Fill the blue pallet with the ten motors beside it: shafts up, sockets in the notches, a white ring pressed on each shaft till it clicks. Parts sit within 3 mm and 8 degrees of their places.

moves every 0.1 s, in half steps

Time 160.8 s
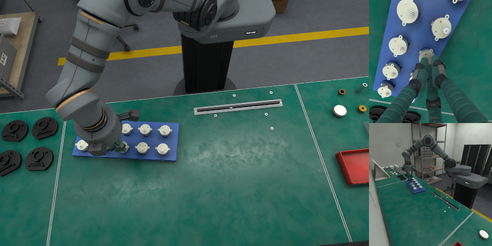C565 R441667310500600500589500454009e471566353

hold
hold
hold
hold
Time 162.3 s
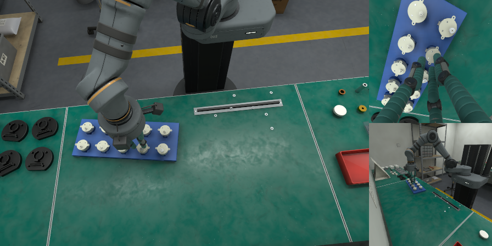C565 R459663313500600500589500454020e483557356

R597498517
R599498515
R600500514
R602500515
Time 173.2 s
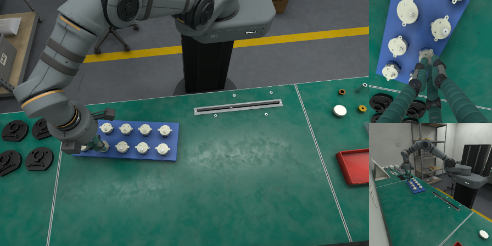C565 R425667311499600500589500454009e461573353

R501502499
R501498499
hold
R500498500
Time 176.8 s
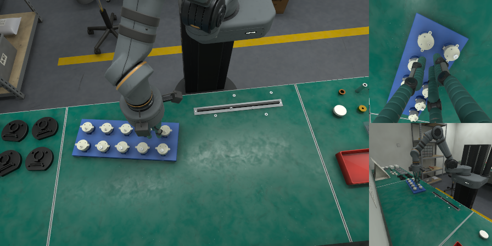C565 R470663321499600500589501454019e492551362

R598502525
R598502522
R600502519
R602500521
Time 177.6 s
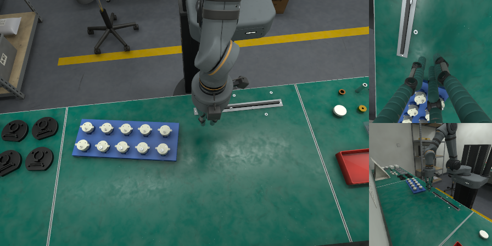C565 R510663331499600500589501454019e517545370

R598500522
R599500524
R602500523
R602500523
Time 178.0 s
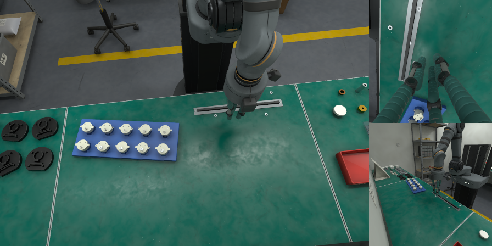C565 R534663336499600500589501454019e529544374

R602500523
R603500522
R599506521
R580524518
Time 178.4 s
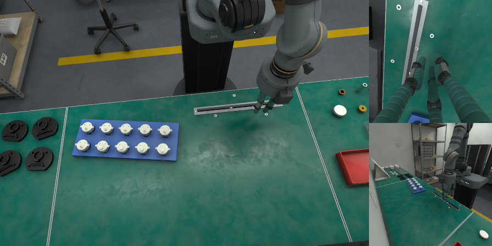C565 R556664341499600500589501454019e542544376

R558544513
R529558507
R509558502
R499542499
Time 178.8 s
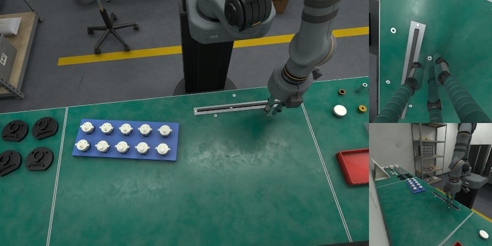C565 R564675343499600501589501454019e552549367

R496524499
R499510499
hold
hold
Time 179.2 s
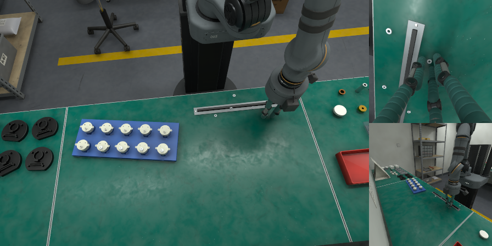C565 R564678343500600500589500454019e553550364

hold
R499504501500500500496
R497508503
R497508503
R499504501
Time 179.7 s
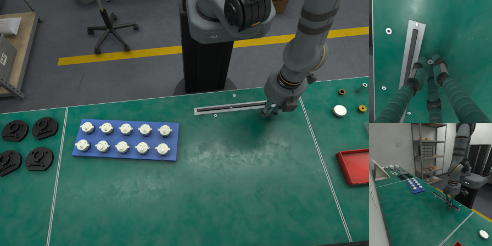C565 R563679343500600500589500454015e554551363

R499502501
hold
hold
R500502500500500500493
hold
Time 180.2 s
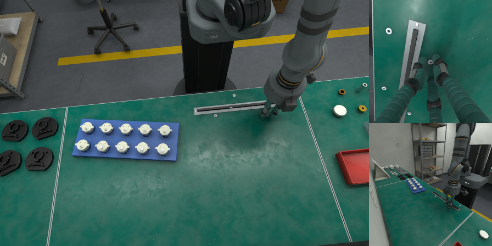C565 R563679343500600500589500454014e554551363

R499502499500500500493
hold
hold
R500500500500500500497
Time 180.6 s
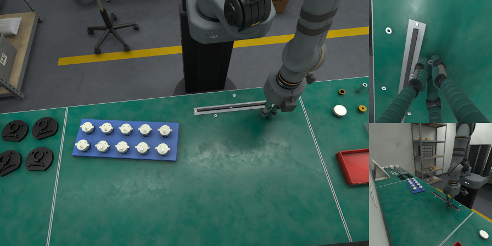C565 R563679343500600500589500454009e553551363

hold
hold
R500492500
R501480501
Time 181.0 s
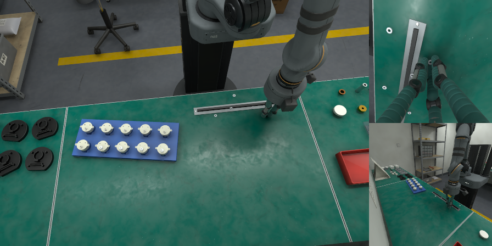C565 R563678343500600500589500454009e553551364

R501462501
R497446500
R477436496
R453436490
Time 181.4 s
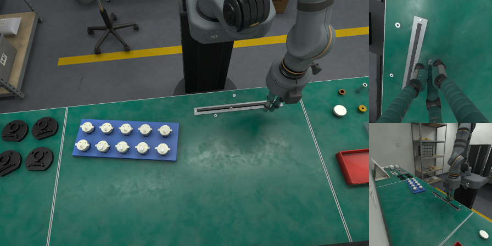C565 R560666343500600500589500454009e547546373

R425456485
R407480482
R397494481
R395498482
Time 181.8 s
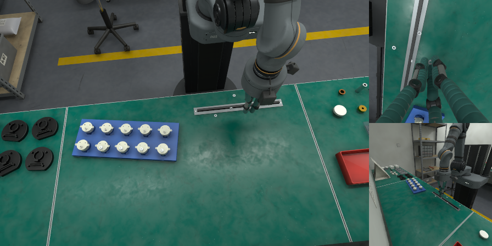C565 R541662339501600500589500454009e534544377

R396500485
R397500487
R397500484
R397500481
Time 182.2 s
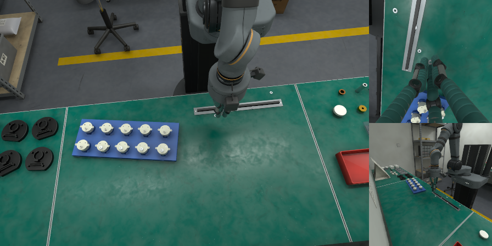C565 R518662336501600500589500454009e521544375

R397502478
R395502477
R395500480
R397498481
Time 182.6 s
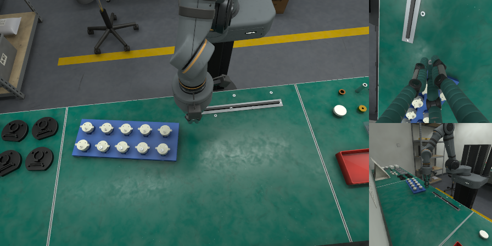C565 R496662331501600501589500454009e508545370

R397498481
R397500478
R398500477
R397498478
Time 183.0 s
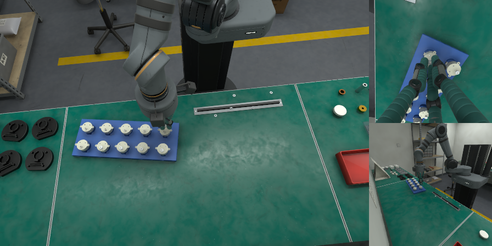C565 R477662327501600501589500454009e495549366

R395498480
R395500480
R395500480
R397498478
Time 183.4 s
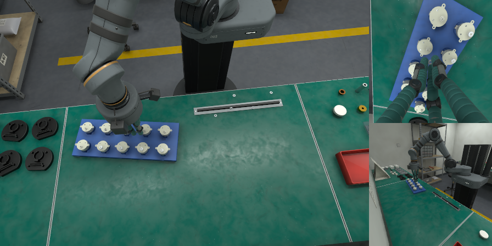C565 R452661322501600501589500454009e481554362

R398498477
R398498477
R398500479
R398502479
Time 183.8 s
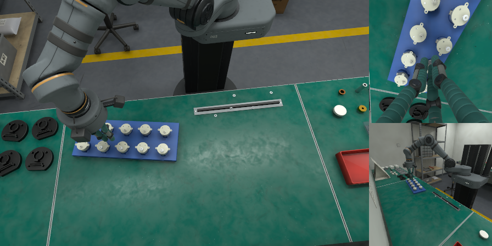C565 R430661317501600501589500454009e466564358

R400502481
R405502480
R418506481
R435512483
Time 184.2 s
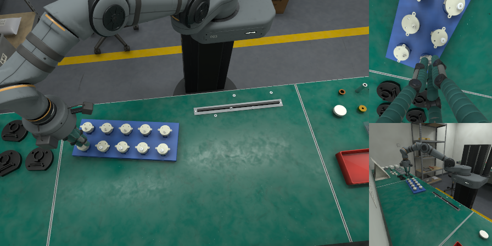C565 R411662313501600501589500454009e453579355

R462516488
R485516492
R496510496
hold
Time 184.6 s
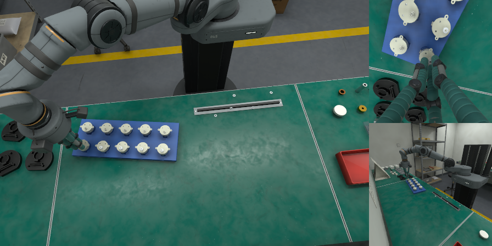C565 R408665312500600500589500454009e449586354

R499500499
hold
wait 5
R500502500
R500506500
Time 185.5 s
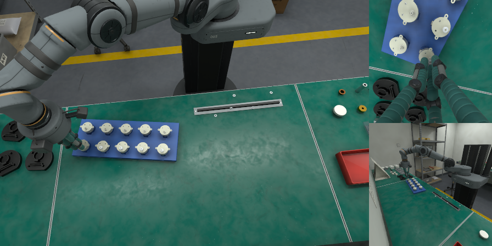C565 R408665312500600500589500454009e449586354

R500508500
R500506500
R500504500
R501504501
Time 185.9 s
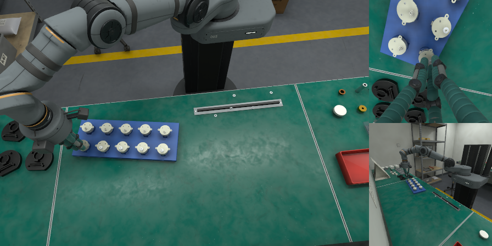C565 R408667312500600500589500454009e449586354

hold
R500502500
hold
hold
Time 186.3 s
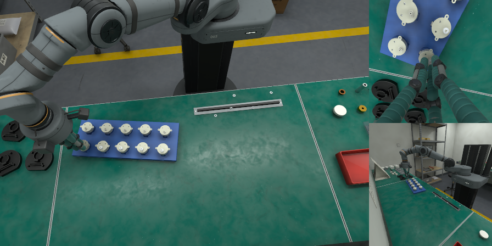C565 R408667312500600500589500454009e449586354

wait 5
R500504500
R500506500
R499510501
R499512501
hold
hold
R500508500
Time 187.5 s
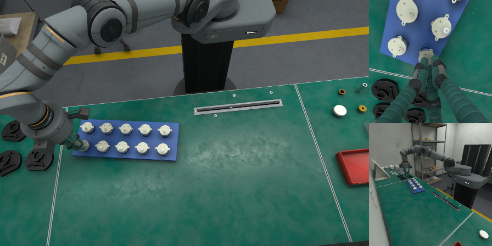C565 R408667312500600500589500454009e449586354

R499502501
R499500501
R500496503
hold
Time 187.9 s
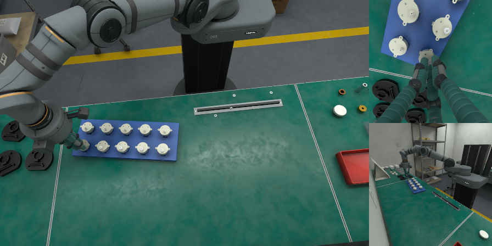C565 R408667313500600500589500454009e449586354

hold
hold
hold
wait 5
R500502500
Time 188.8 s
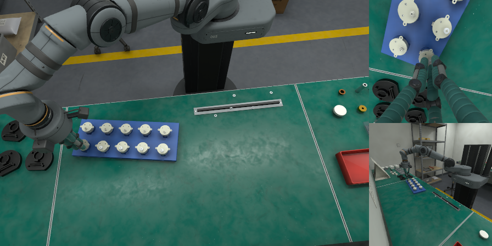C565 R408666313500600500589500454009e449585354

R500504500
hold
hold
hold
R500500500500500500511
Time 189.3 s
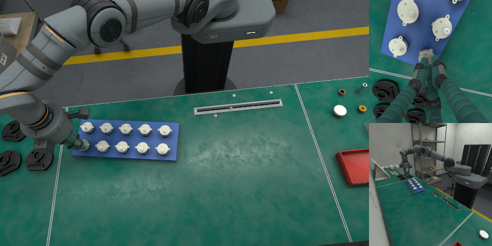C565 R408667313500600500589500454009e449585354

hold
hold
hold
hold
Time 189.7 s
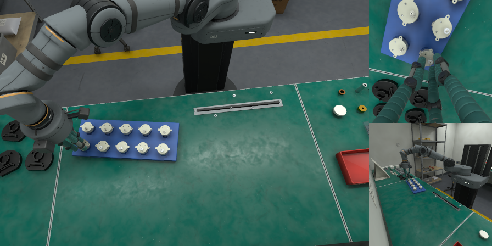C565 R408667313500600500589500454020e449585354

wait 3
R500492500
R501484501
R516478506
R538480515
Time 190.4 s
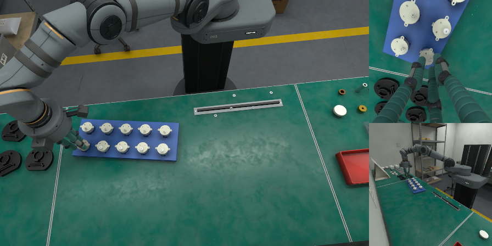C565 R409664313500600500589500454020e450583355

R561488522
R580496528
R591500533
R596500537
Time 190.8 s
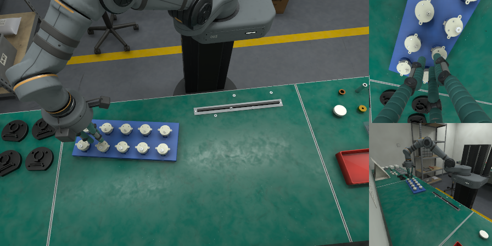C565 R422663318499600499589500454020e462566359

R596502539
R595504541
R596502542
R597500541
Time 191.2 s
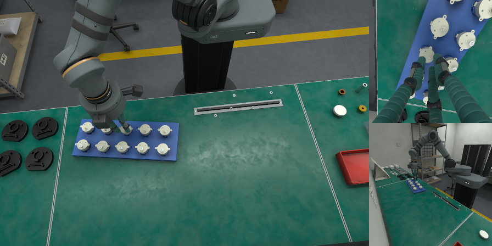C565 R445663327499600499589500454020e476555365

R596500537
R594502535e551472527
R593502537
R590500540
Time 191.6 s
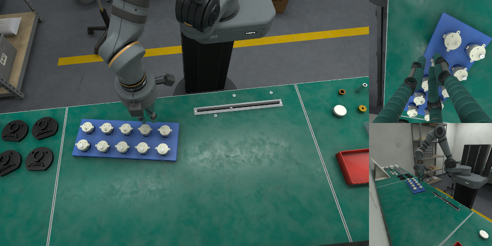C565 R463663334499600499589501454020e488548371

R593500537
R594502535
R594500535
R588498533
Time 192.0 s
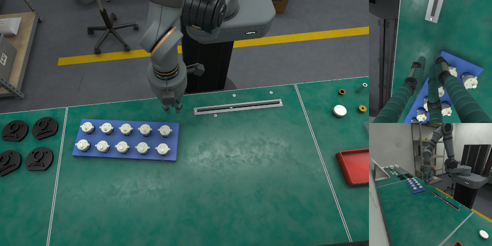C565 R485663343499600500589501454020e501544378

R564498524
R538500515e530496505
R523502504e538500491
R521500503e552502487
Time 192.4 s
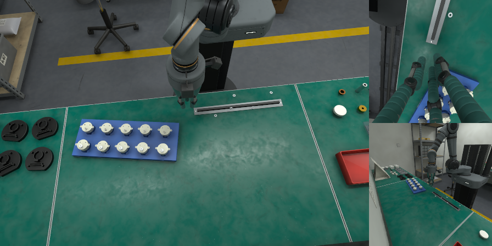C565 R495663346500600500589500454020e510543380

R525500508e548502494
R522500511
R520500510e527500505
R520500507
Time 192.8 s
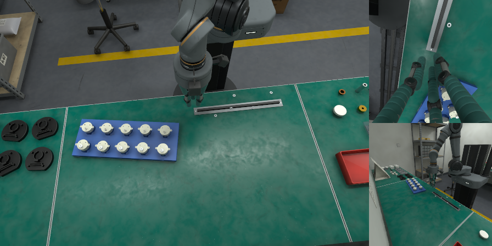C565 R500663348500600500589500454020e518543380

R533498511e543500506
R552498522
R571498531
R583500536
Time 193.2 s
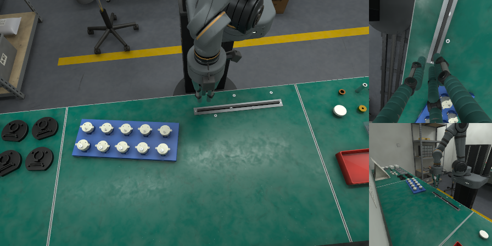C565 R510663352500600500589500454020e530543384

R592500538
R594502538
R590508537
R576528529
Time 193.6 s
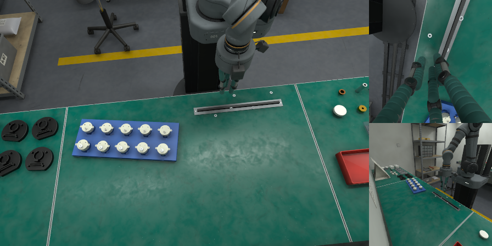C565 R527663360500600499589500454020e546543393

R557546521
R530556511
R509554505e491528462
R500540503
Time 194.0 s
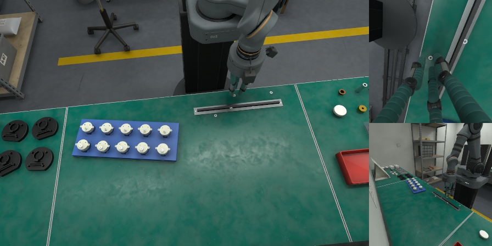C565 R537674364500600501589500454020e547548387

R500524500
R499510499
hold
R500500500
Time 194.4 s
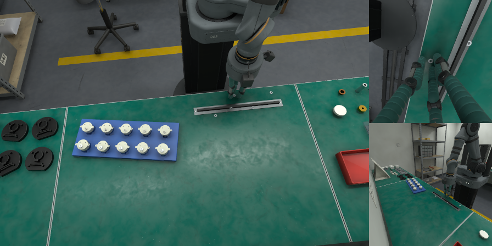C565 R537678364500600500589500454020e546549385

hold
R500500500500500500495e501504508
R500504500
R500508500
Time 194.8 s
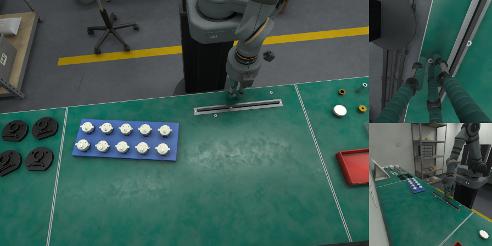C565 R537678364500600500589500454015e546550385

R500508500
R501506499e502508504
R500504500
hold
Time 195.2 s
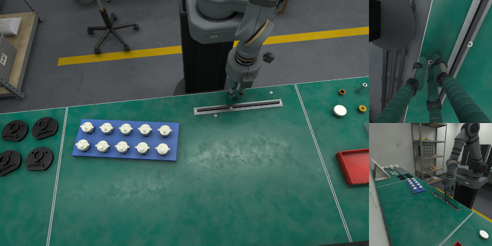C565 R537679364500600500589500454015e546551385

R500502500
R500502500500500500492
hold
hold
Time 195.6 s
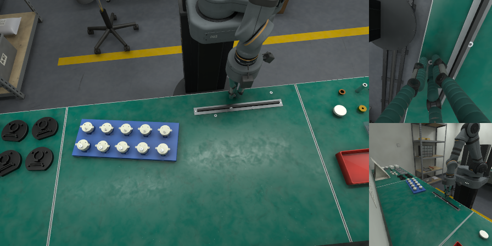C565 R537679364500600500589500454010e546551385

hold
hold
hold
hold
hold
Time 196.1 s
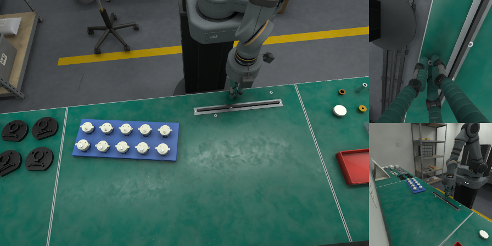C565 R537679364500600500589500454009e546551385

R500492500
R500482500
R500464500e517486541
R497448497
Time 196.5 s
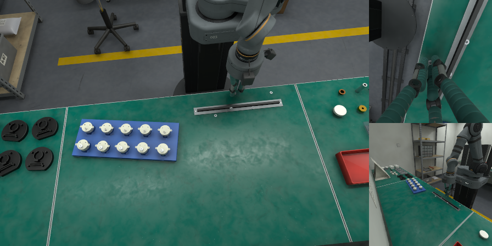C565 R537674363500600500589500454009e548550389

R481436494
R460436488
R431456482
R411478477
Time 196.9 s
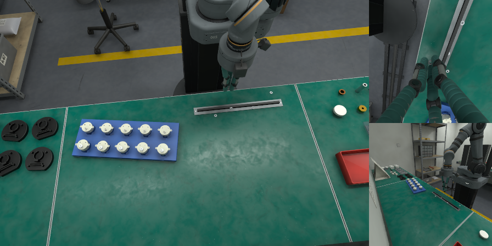C565 R527663361500600500589500454009e548546396

R399494475
R396498472
R398500474
R399500475
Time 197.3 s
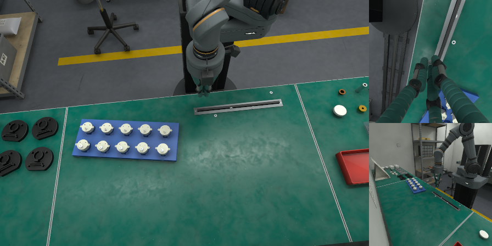C565 R505662355501600500589500454009e536548387

R401500474e438520467
R400498471
R402500472
R399502469
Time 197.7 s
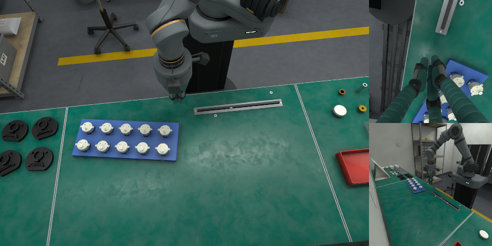C565 R484662349501600501589500454009e522552379

R398500471
R396498475
R398500474
R399500472
